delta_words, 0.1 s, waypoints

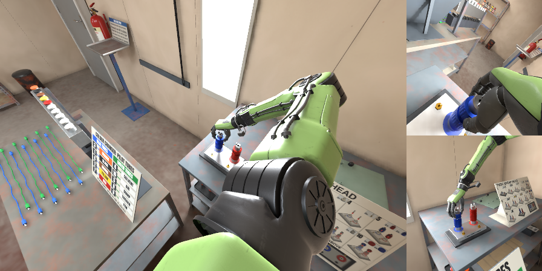R 88 650 532, -6 100 1, -89 -5 46, 38, tips 15 19 125, 24 72 125, 6 73 126, -10 43 55. Base. Head -52 50. Camera 1626, 0 77 64, 100 0 0

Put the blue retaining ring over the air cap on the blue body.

R down 2 near 1 tipaway 0 open 5t500497500i500503500m500503500r500499501 B501500500 E501501
